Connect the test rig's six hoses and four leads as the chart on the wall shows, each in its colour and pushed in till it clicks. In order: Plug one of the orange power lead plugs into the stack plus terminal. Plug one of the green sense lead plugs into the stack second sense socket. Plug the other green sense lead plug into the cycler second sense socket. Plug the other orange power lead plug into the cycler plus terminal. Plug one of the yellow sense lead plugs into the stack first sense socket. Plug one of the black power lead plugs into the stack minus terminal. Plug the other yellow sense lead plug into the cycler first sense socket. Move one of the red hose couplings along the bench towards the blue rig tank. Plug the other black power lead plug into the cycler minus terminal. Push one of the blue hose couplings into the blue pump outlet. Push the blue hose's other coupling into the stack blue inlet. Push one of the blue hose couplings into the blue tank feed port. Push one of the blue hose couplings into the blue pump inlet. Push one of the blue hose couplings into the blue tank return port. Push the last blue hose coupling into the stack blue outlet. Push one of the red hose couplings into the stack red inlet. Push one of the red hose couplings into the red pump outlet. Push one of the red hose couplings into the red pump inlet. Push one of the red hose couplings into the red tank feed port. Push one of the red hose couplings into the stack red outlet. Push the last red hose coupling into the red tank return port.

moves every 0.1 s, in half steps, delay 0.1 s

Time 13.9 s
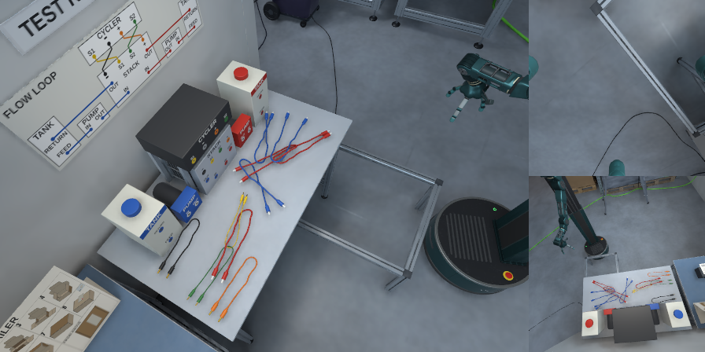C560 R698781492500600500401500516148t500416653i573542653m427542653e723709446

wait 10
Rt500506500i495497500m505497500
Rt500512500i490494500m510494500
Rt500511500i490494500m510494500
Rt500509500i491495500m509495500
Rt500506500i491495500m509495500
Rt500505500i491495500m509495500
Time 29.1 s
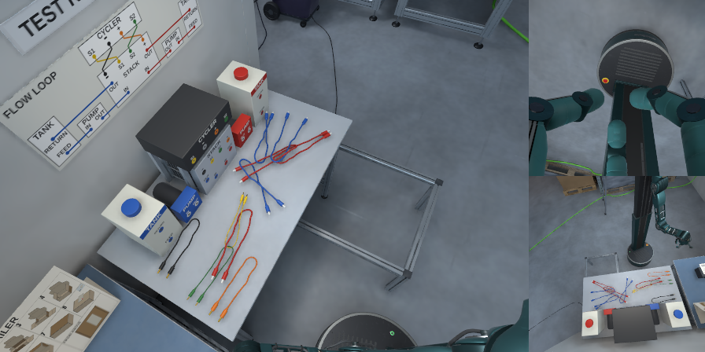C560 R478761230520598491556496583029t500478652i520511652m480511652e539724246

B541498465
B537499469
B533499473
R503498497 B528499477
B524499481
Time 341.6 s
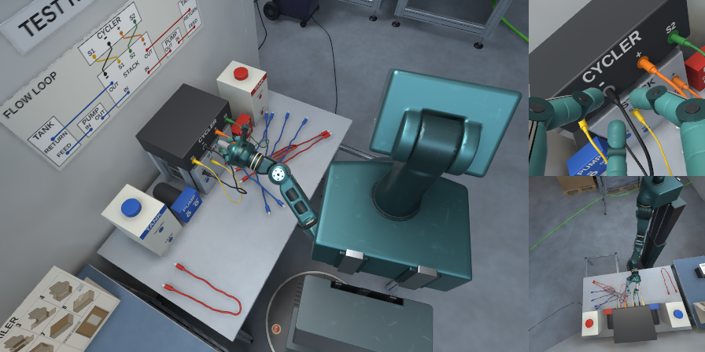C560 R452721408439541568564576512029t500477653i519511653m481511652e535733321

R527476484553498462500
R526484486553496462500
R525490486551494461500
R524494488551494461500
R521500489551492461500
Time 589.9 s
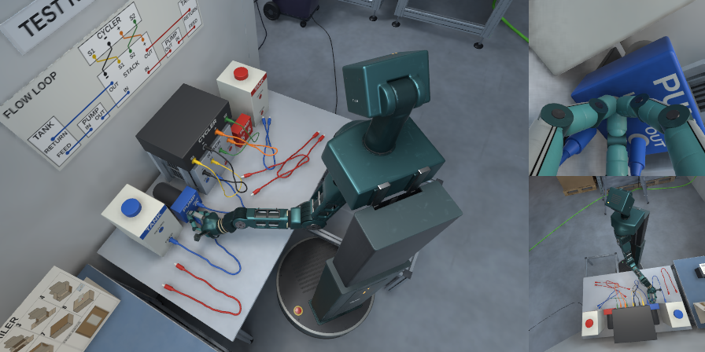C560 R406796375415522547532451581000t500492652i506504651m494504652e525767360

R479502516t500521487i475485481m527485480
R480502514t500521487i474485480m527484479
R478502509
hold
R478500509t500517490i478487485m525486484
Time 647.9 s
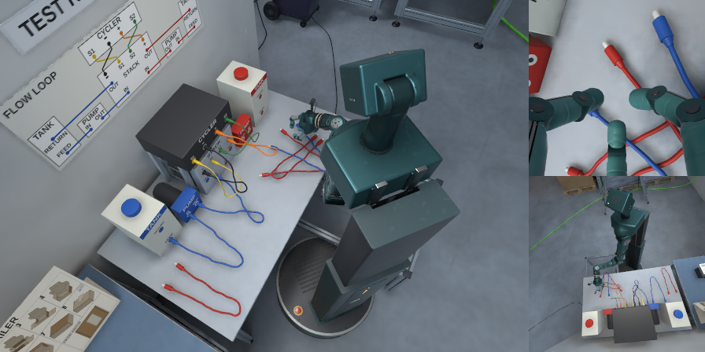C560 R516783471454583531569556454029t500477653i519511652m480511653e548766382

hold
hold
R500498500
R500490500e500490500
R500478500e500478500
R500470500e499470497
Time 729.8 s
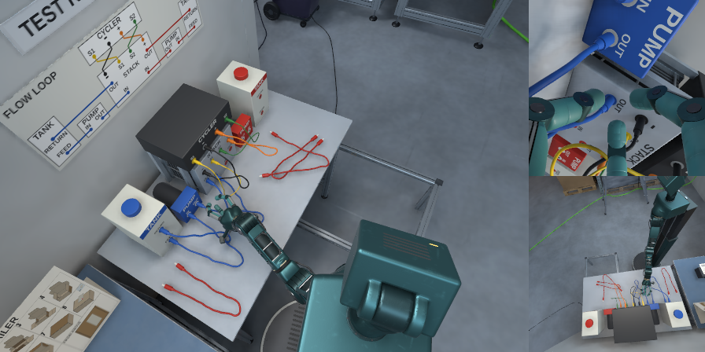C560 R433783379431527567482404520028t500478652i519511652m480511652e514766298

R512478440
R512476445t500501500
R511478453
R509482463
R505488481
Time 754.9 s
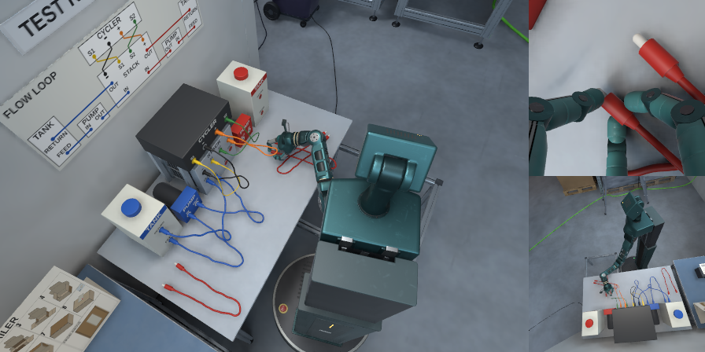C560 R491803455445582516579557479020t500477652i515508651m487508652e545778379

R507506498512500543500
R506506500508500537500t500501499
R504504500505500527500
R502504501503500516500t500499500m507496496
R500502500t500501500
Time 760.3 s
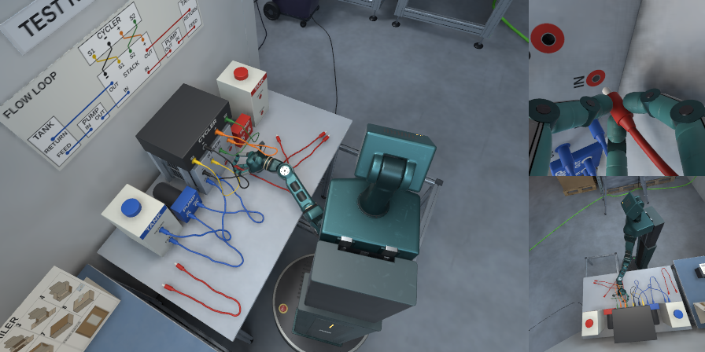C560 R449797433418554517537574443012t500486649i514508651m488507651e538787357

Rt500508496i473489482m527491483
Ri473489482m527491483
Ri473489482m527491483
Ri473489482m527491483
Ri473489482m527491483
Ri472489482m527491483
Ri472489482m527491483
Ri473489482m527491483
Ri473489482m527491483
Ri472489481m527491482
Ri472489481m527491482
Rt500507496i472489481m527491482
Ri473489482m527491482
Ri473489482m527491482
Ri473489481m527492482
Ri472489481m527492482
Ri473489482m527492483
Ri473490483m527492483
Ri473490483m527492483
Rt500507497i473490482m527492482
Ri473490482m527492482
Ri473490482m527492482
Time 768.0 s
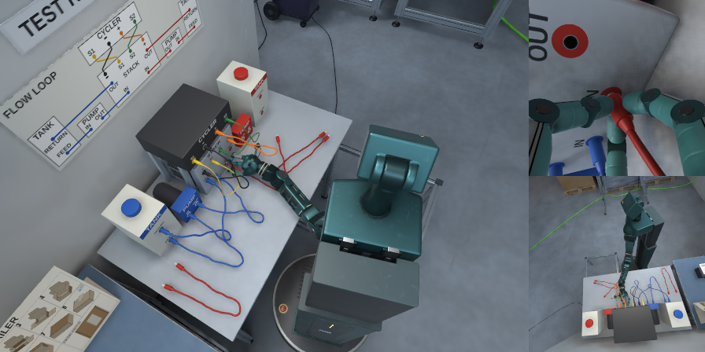C560 R442798436414539531526588461011t500488648i513508649m489507650e535786358

R471494515
R478496509
R480496508t500514492
R481494510501500503500
R483494511
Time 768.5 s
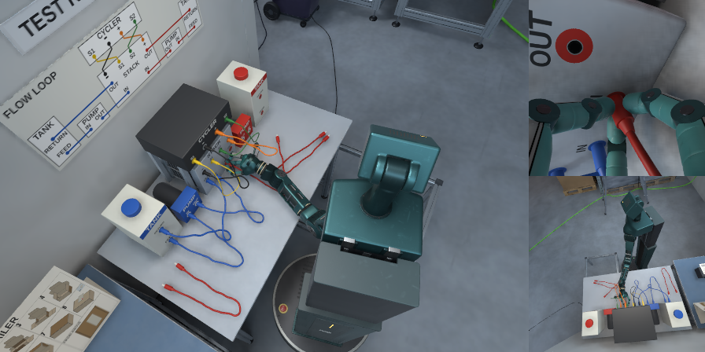C560 R440797437414539532526588461010t500489647i513508649m489506650e534785359

R484494513
hold
R484496515
R484500513
R482502513
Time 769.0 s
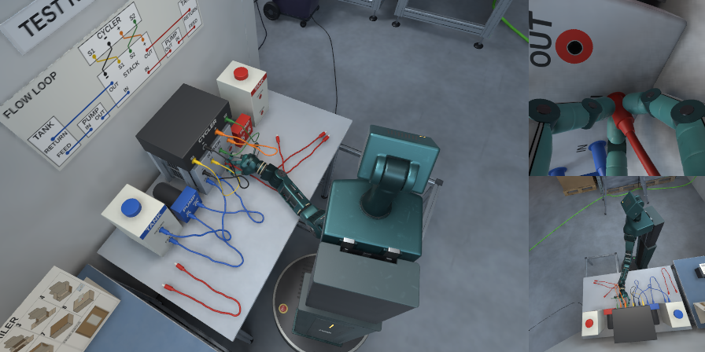C560 R440797437413539531525588461010t500489647i513508649m489507650e534785360

R481502510
hold
R481500510
R481498510
hold
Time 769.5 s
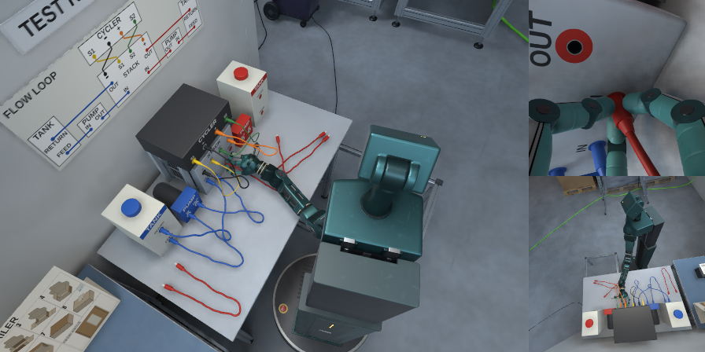C560 R440797437413538532525589461010t500489647i513508649m489507650e534785359

hold
R489498507502500501500
R497498503
R502498501
R505498498
R506498496
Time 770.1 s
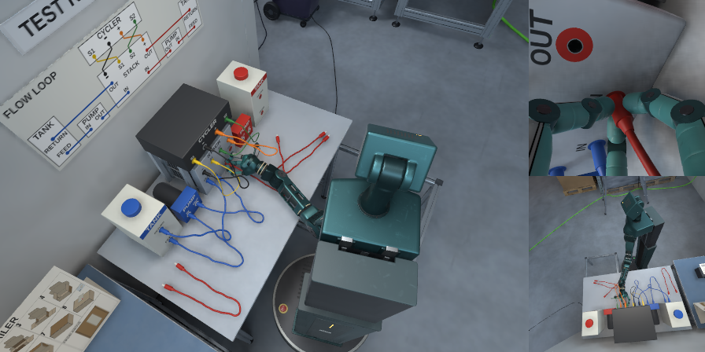C560 R441797437413538532525589461010t500489647i513508650m489507650e534786359

Rt500515491
hold
hold
R501500498t500519488i466480471m534481471
R500500500t500515491i472484479m527484479
R500500500t500505498i489494495m510494495
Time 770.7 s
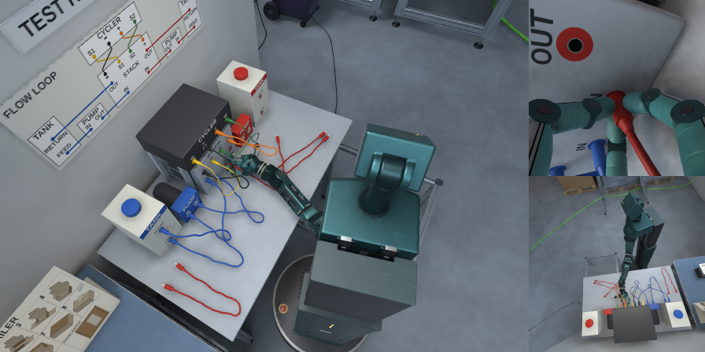C560 R441797437413538532525589461010t500489647i514508650m489506650e535786358

Rt500499500i500500501m499500500
Rt500498500i501501500
Rm500500499
hold
R503498499
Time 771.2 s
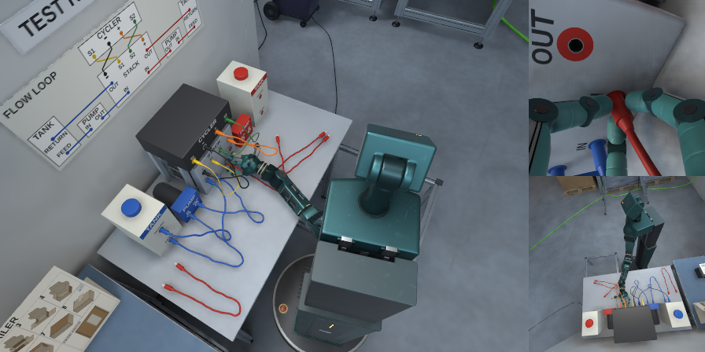C560 R441797437413538532525589462015t500487648i516509651m487508651e535786358

R518492492
R536484488
R550480491t500501500i498499499
R559482501t500502500
R561490514t500497502i501501501m496502501
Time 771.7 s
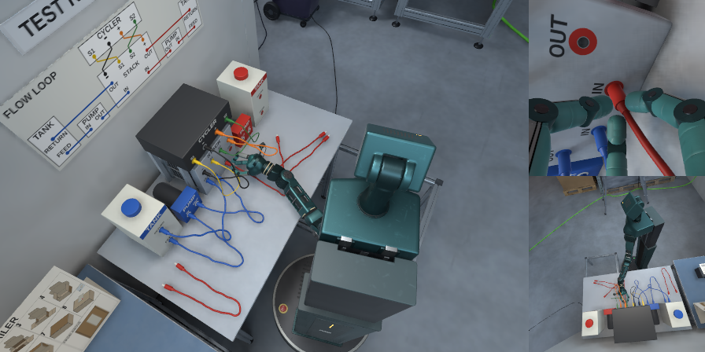C560 R449794435413538532525589462014t500487648i515509650m487507650e539788355

R558498528t500493504i503502502m495503502
R556500534t500492504i504502502m495503502
R555500535m496502501
R556500534t500497501
R558498534
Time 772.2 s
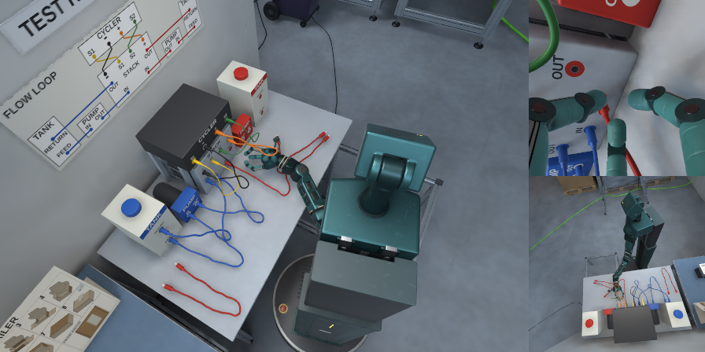C560 R464793442413538532525589461025t500480652i518511652m482511652e543788356

R557494530
R558488528t500499500
R558482522
R557476519
R550476514
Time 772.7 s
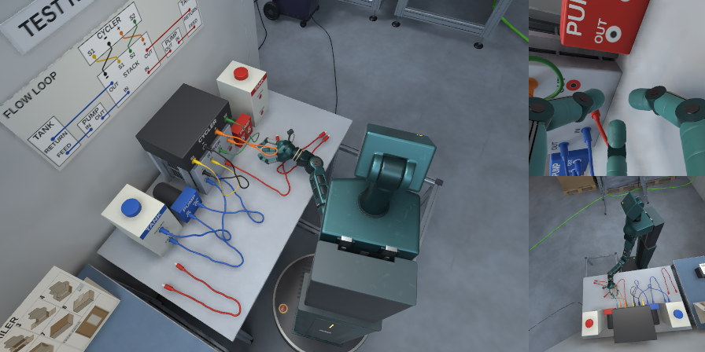C560 R479790449413538532525589461027t500478652i519511652m481511652e547787359

R539480510
R521490506
hold
hold
hold
B503500500
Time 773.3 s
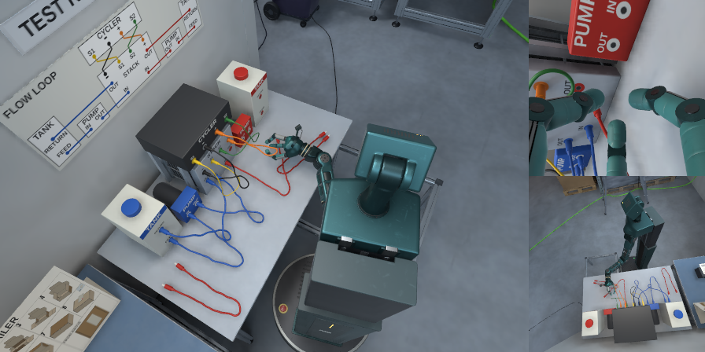C560 R486787451413538532525589462027t500478652i519511652m481511652e549787361

B513500500
B528500500
B542500500
R503506510 B553500500
B559500500
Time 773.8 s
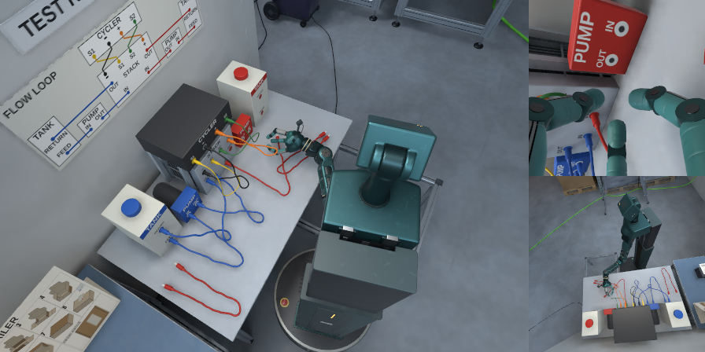C560 R488787460413538532525589462027t500478652i519511652m481511652e551787371

B561500500
B560500500
B554500500
B544500500
B531500500
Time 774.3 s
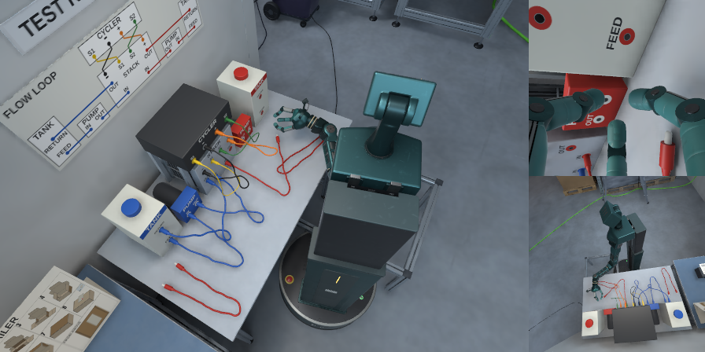C560 R496787491413538532525589461027t500478652i519511652m481511652e559787401

B517500500
hold
hold
hold
hold
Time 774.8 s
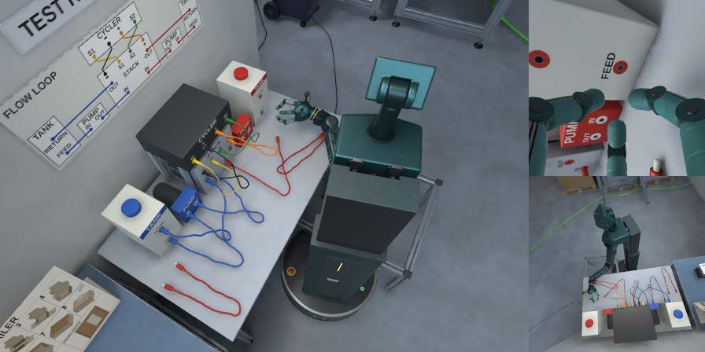C560 R498787499413538532525589462027t500478652i519511652m481511652e561787409

hold
hold
hold
hold
R500496500
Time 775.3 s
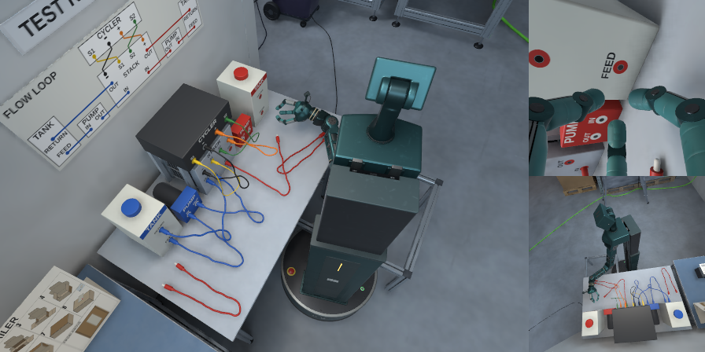C560 R498787499413538532525589461027t500478652i519511652m481511652e561787409

R500484500e500484500
R500468500e500466500
R500456500e500456500
R500446500e499456502
R500446500e499456502
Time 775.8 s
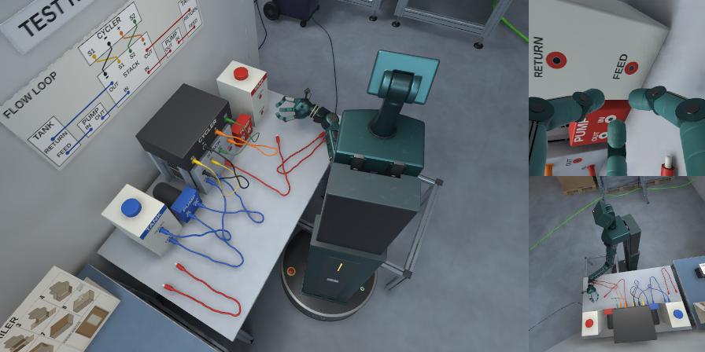C560 R498781499413538532525589461027t500478652i519511652m481511652e561781409

R500454500e500456500
R500458500e500456500
R500458500e500456500
R500458500e500456500
R500456500e500456500
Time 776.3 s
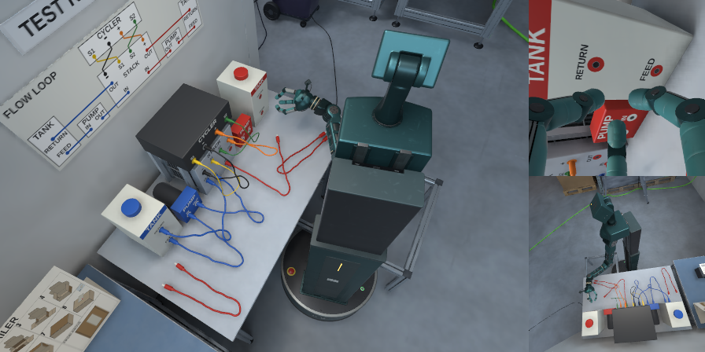C560 R498768499413538532525589461027t500478652i519511652m481511652e561770409

R500458500e500458500
R500468500e501458498
R500484500e501472498
hold
hold
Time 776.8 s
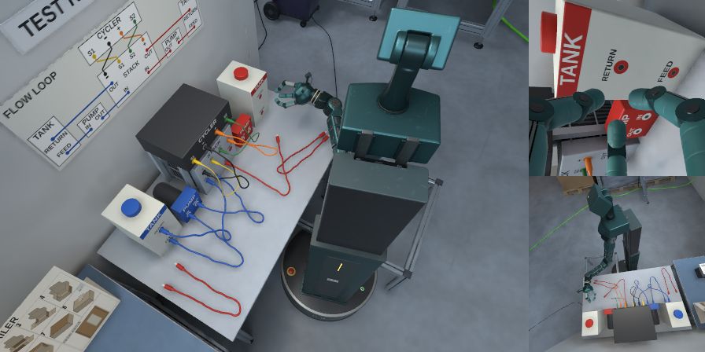C560 R498759499413538532525589462027t500478652i519511652m481511652e561759409

hold
hold
R500504494502492490500
R499512485503484480500
R499520478504476467500
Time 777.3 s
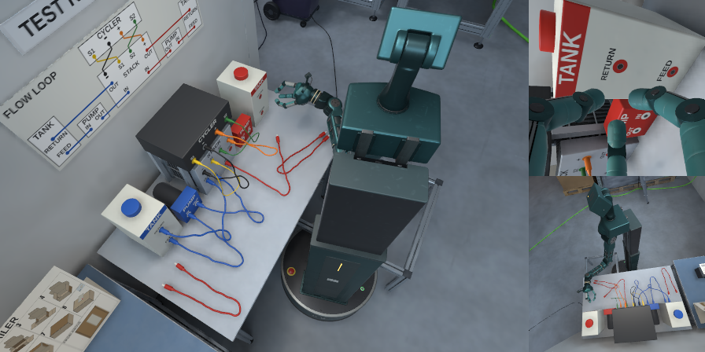C560 R498760499413540530528588462027t500478652i519511652m481511652e561759410

R499526474505468459500
R498528471509464454500
R495530468509462452500
R493530467512462451500
R493530467514462452500t500499500i501501500m499500500
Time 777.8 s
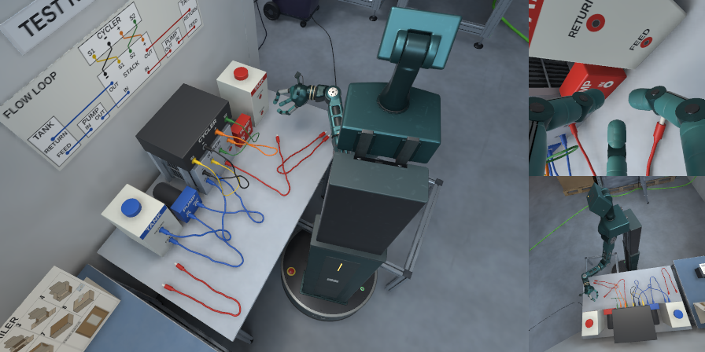C560 R498768491427568511565573481027t500478652i519511652m481511652e560756417

R494530466517462455500
R492530465517460455500
R490530464519460456500
R490530464520462456500
R491532462522462459500
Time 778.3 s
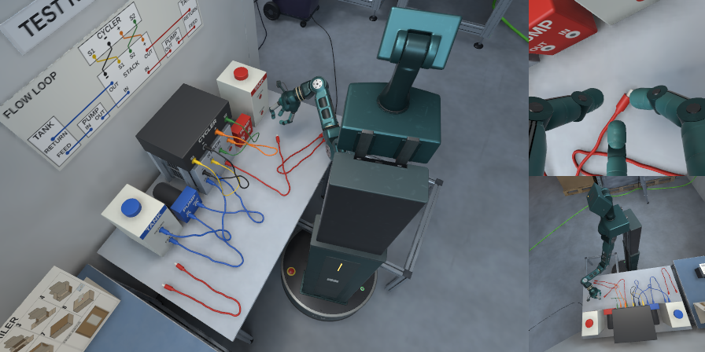C560 R497777482459591504590540518029t500477652i520511652m480511652e553753423

R491532460522462459500
R491532462523462462500
R492530465521466465500
R493524472518474475500
R497516480513482481500
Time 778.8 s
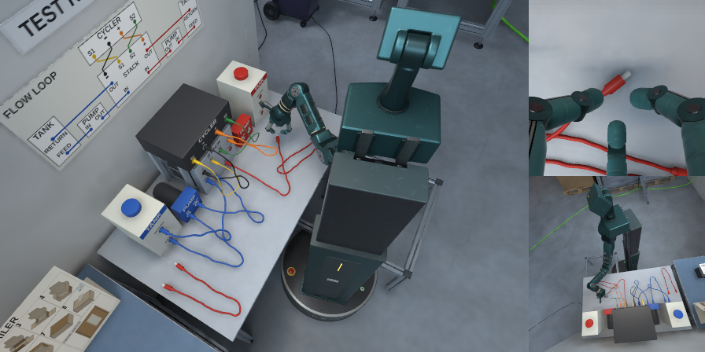C560 R496785473490598516585500553029t500477652i520511652m480511652e545753419

R499508491506490489500
R499502497
hold
hold
R500514506
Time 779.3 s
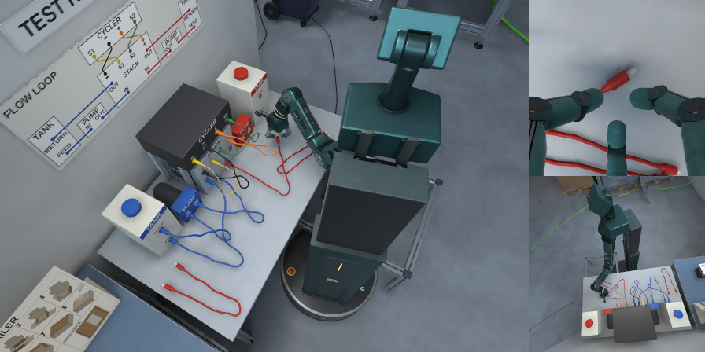C560 R495788470498598521580489559029t500477652i520511652m480511652e543754416

R500530513499498502500
R501544515
R500548517500498500500
R501546513500498500500
R500538506500498500500
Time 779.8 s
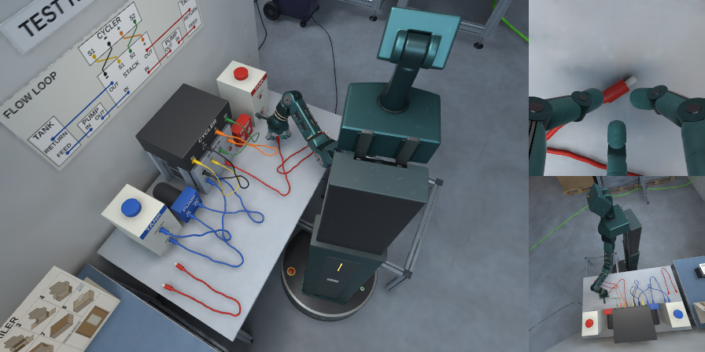C560 R495796473497598520579490560029t500477652i520511652m480511652e544754417

R499532502
R500528500
hold
R501508498t500502500m502499500
R501506496500500500500t500504500i500500501m504498500
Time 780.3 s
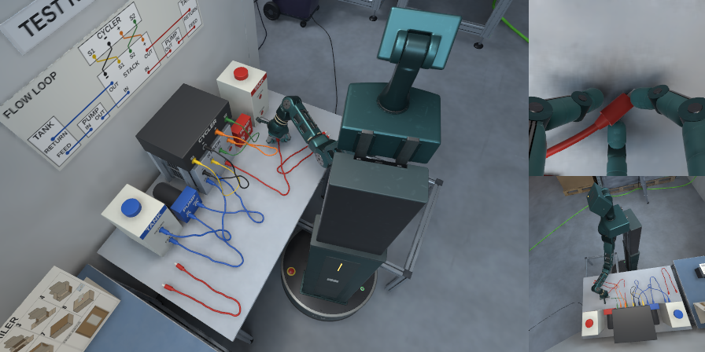C560 R495803474497598521579490561030t500477652i520512652m480511652e544754417

R502506494502500501500
R500506494504500501500t500504500m504498500
R500506494504500500500t500504500m504498500
R501506496t500504500m504498500
Rt500501499i496498498m502499499
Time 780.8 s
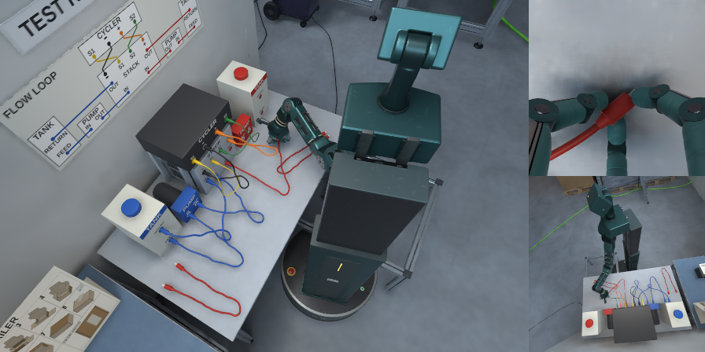C560 R495803474496597524579488561024t500482652i522513653m485509652e545755415

Rt500503498i491495496m505497497
R503506497498498499500t500505497i489494495m507496496
R514500490500488500500i491495497
R528494483502476501500i493496498
R539490476510468502500
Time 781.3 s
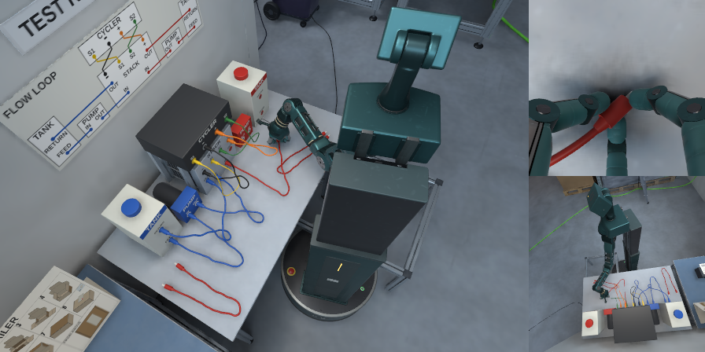C560 R496804473495597525576488563019t500484651i519511652m487508651e546756414

R542488473519466505500t500502499i497498499m503498498
R532498478530476511500t500503499i496498498m504497498
R516508485539488516500t500504499i495497498m504497498
R506512489542498518500i496497498m503497498
R503510493544500519500t500503499i497498499m503497499
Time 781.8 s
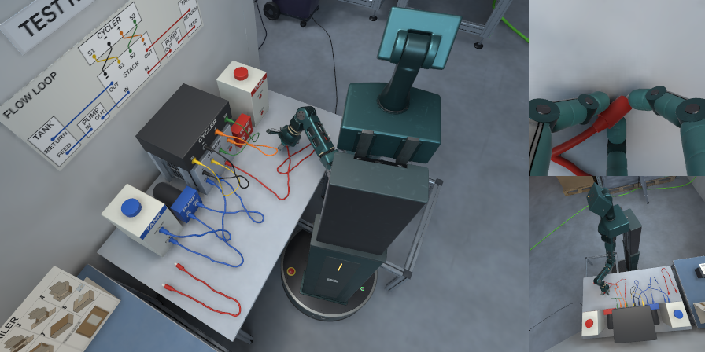C560 R504803468481589542562478575019t500483652i518511652m487507651e555761400

R502508494544500519500i498498499m502497499
R505508493541500515500i497497499m503497499
R504506495534502513500t500503498i496497498m504496497
R503504497524502509500i495496498m505495497
R503504499513500505500t500504498m504495497
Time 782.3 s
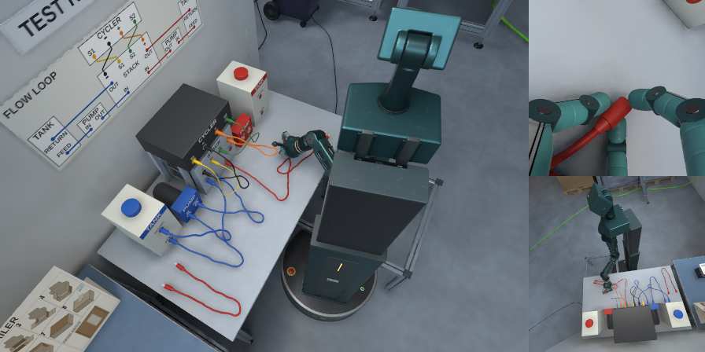C560 R504803467469564571567462564018t500484651i518511652m487507651e566764380

R500502500t500502499i498498499m501498499
Ri499498499m500498499
Ri499498499m500497499
Ri498498499m501497499
Ri498498499m501497499
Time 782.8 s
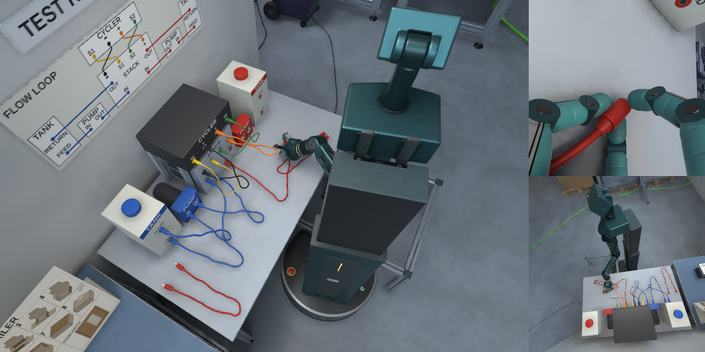C560 R504803467468559574568460561017t500485651i518510652m488507650e567764378

Ri498498499m501497499
Ri498498499m501497499
Rm501497500
Rm501497500
Ri498498499m501497499
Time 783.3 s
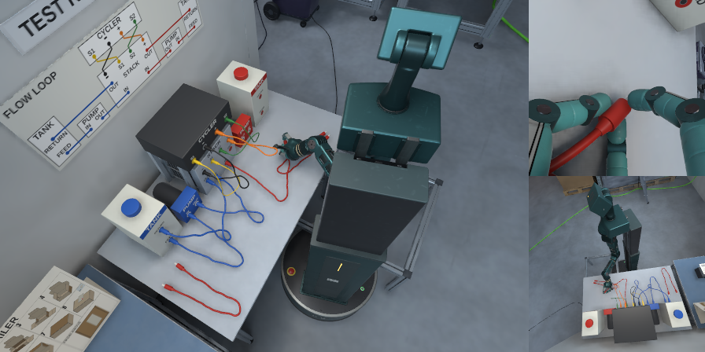C560 R504803467468559574568460562017t500485650i518510652m488507650e567764378

Rm501496499
Rm501496499
Ri498498500m501496499
Ri499498500m501496499
Ri499498500m501496499
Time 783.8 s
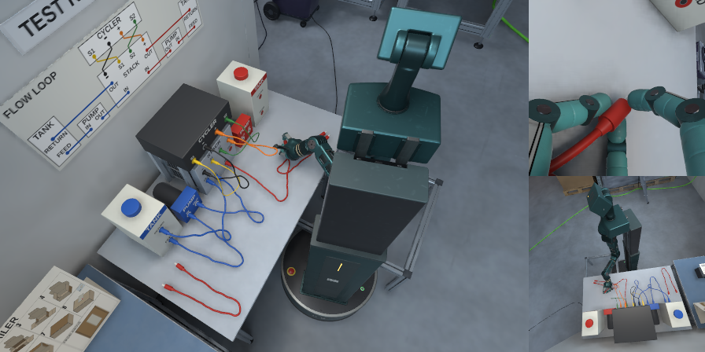C560 R504803467468559574568460562017t500485650i518510652m488507651e567764378

Rt500502500i498498499m501496499
Ri498498499m502496499
Ri498498499m502496499
Ri498497498m502496498
Rt500502499i498497499m502496499
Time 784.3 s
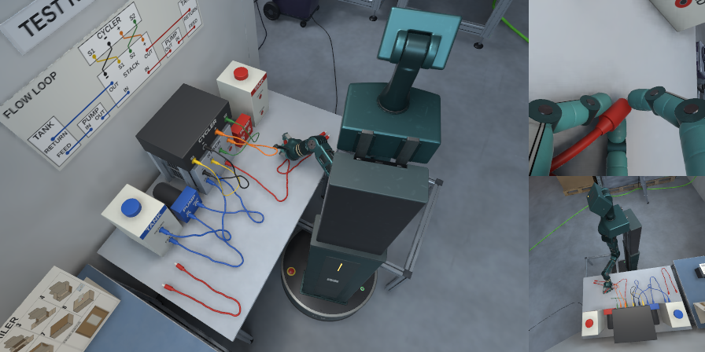C560 R504803467468559574568460562017t500485651i518510652m488507651e567764378

Ri498497499m502496499
Ri498497499m502496499
Ri498497499m502496498
Ri498497499m502496498
Ri498497499m502496498
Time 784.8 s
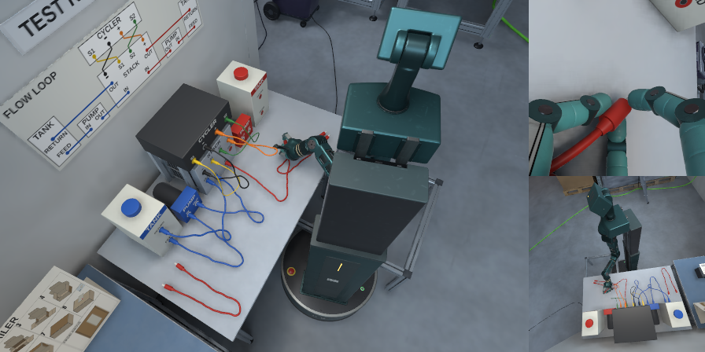C560 R504803467468559574568460562016t500485651i518510652m488507651e567764378

Ri498497499m502496498
Ri498497499m502496499
Ri498497499m502496499
Ri498497499m502496499
Ri498497499m502496498
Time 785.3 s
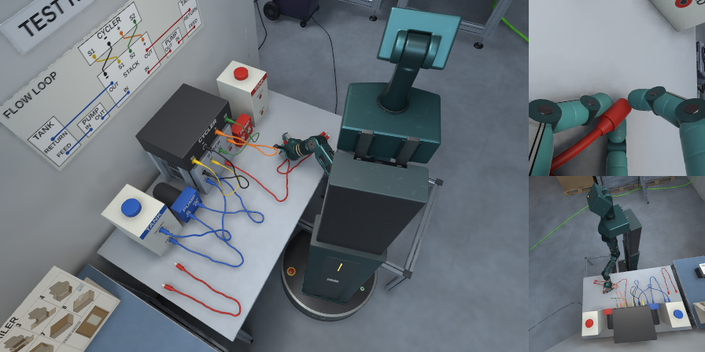C560 R504803467468559574568460562016t500485651i518510652m488507651e567764378

Ri498497499m502496498
Ri498497499m502496498
Ri498497499m502496499
Ri498497499m502496499
Ri498497499m502496499
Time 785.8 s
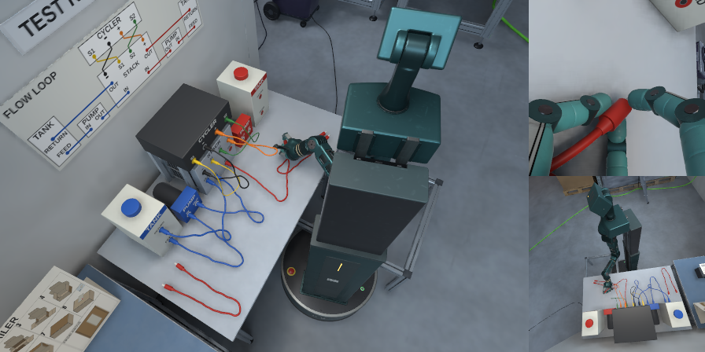C560 R504803467468559574568460562016t500485651i518510652m488507651e567764378

Ri498497499m502496498
Ri498497499m502496498
Ri498497499m502496498
Ri498497499m502496499
Ri498497499m502496499
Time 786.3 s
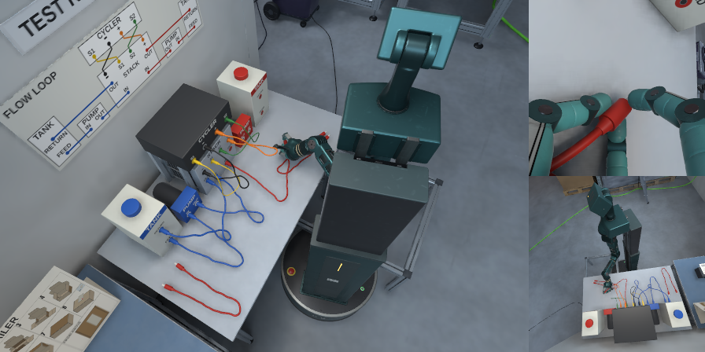C560 R504803467468559574568460562016t500485651i518510652m488507651e567764378

Ri498497499m502496499
Ri498497499m502496498
Ri498497499m502496498
Ri498497499m502496498
Ri498497499m502496499
